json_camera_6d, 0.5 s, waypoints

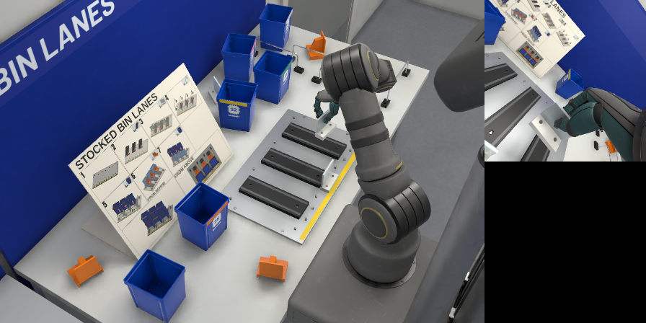R 213 -112 1453, -4 66 75, -83 -44 34, 0, tips 14 34 104, 17 45 105, 4 45 105. Base. Camera 1159, -1 -68 -74
{"arm": {"position": [0.213, -0.112, 1.453], "rotation": [-0.556, 0.610, -0.564, -0.830, -0.442, 0.340], "gripper": 0.000, "thumb": [0.014, 0.034, 0.104], "index": [0.017, 0.045, 0.105], "middle": [0.004, 0.045, 0.105]}, "base": [0.000, 0.000, 0.000]}

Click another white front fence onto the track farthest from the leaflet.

{"arm": {"position": [0.287, -0.066, 1.524], "rotation": [-0.520, 0.627, -0.580, -0.853, -0.424, 0.305], "gripper": 0.000, "thumb": [0.016, 0.063, 0.088], "index": [0.016, 0.025, 0.094], "middle": [0.004, 0.036, 0.100]}, "base": [0.000, 0.000, 0.000]}
